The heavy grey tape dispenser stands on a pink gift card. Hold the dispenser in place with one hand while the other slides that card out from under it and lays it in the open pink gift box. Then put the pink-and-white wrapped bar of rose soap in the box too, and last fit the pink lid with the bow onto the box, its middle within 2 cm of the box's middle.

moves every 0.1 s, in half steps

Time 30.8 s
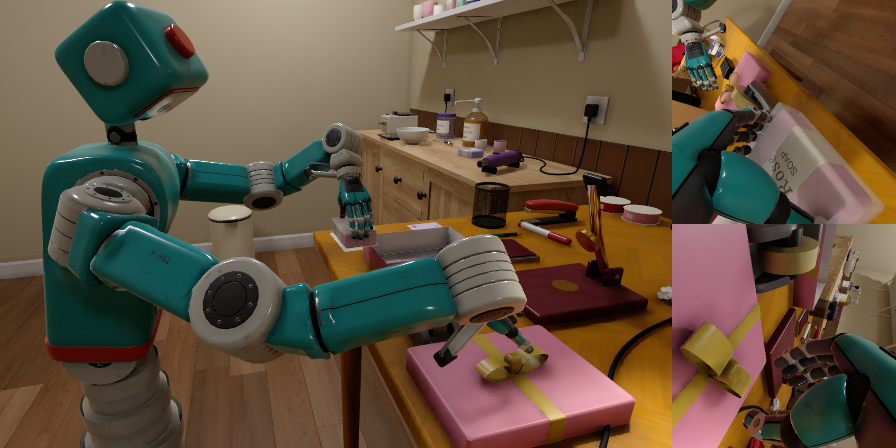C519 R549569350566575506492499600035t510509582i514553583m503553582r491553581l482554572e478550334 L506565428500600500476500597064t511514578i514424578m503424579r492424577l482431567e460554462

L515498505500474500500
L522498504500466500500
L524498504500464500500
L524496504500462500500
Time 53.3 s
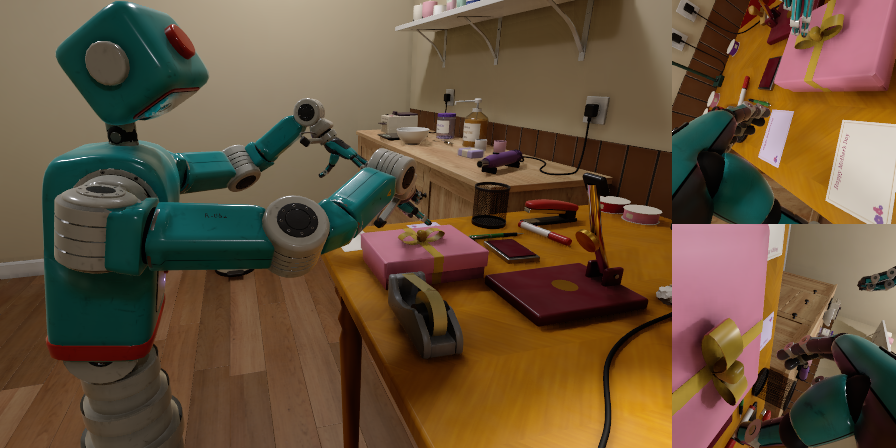C519 R537560432568570520471502596052t510500582i515562583m505562583r493526543l485526539e484548373 L505554474501600500404501529064t510523571i513415572m503415573r491414570l480419557e444548480

R450432435r500500501
R440446423
R438452423
R444458432
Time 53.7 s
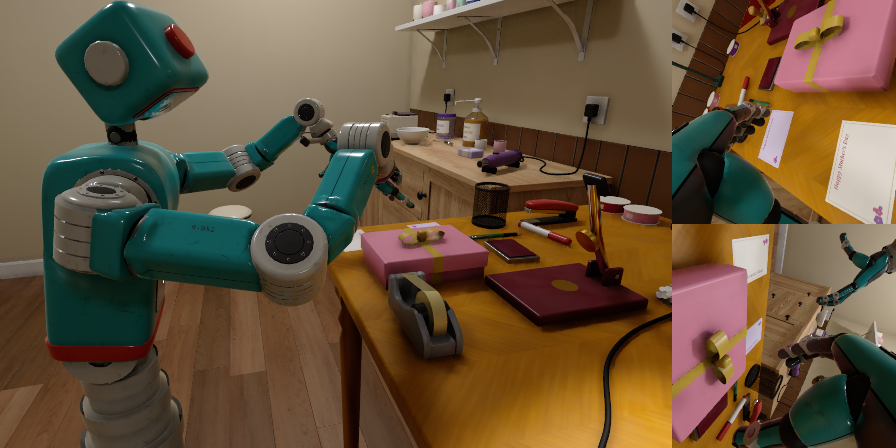C519 R525548417569570520471502596055t510499582i515563583m505563582r493526544l485526539e485548356 L505554474501600500404501529064t510523571i513415572m503415573r491414570l480419557e444548480

R458468446
R471480465
R485492483
hold
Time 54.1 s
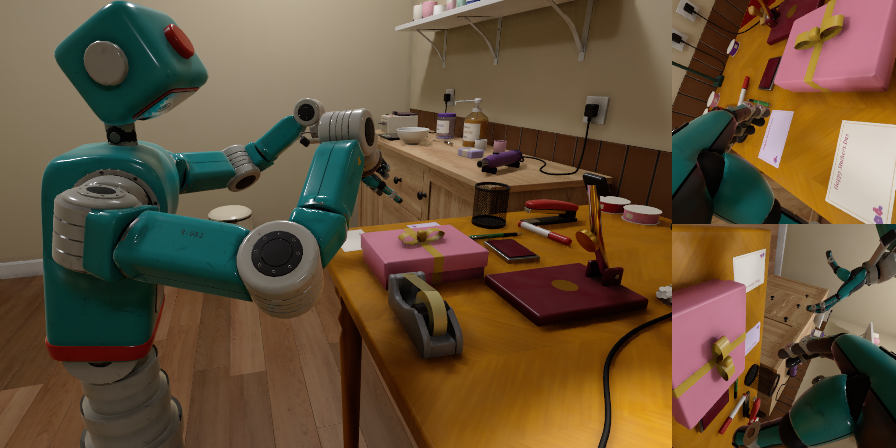C519 R520545411569570520471502596055t510499582i515563583m505563582r493526544l485526539e484547349 L505554474501600500404501529064t510523571i513415572m503415573r491414570l480419557e444548480

hold
hold
R498498498
hold
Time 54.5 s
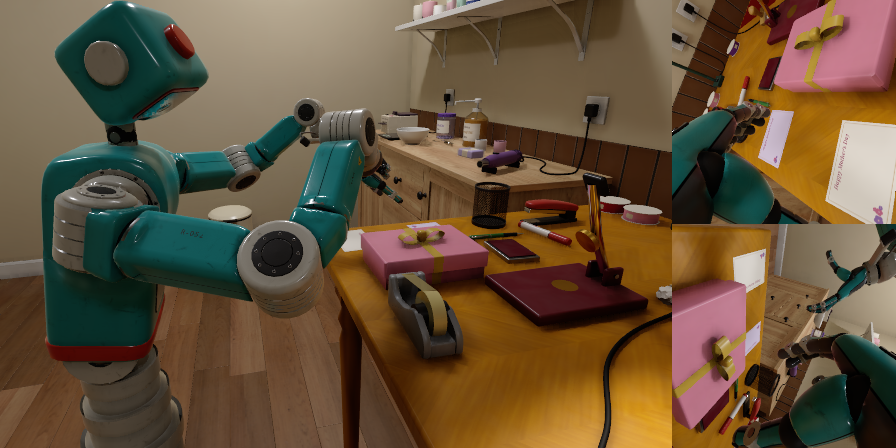C519 R520545411568570520471502596055t510499582i515563583m505563582r493526544l485526539e484547349 L505554474501600500404501529064t510523571i513415572m503415573r491414570l480419557e444548480

hold
hold
hold
hold
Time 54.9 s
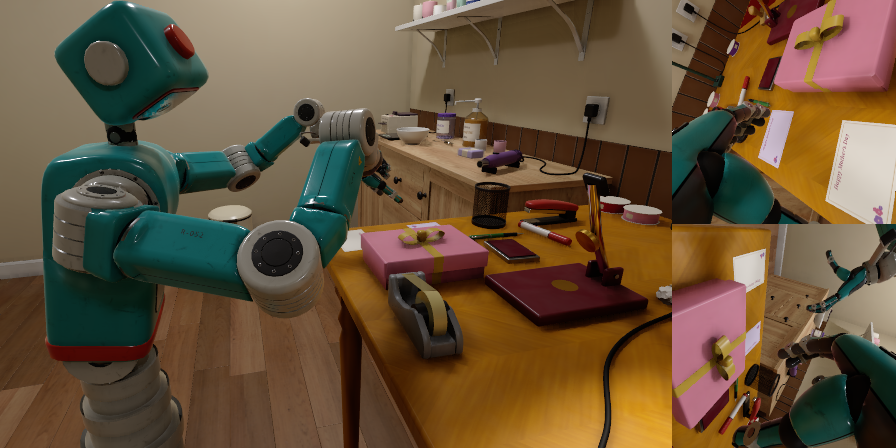C519 R520545411568570520471502596055t510499582i515563583m505563582r493526544l485526539e484547349 L505554474501600500404501529064t510523571i513415572m503415573r491414570l480419557e444548480

done
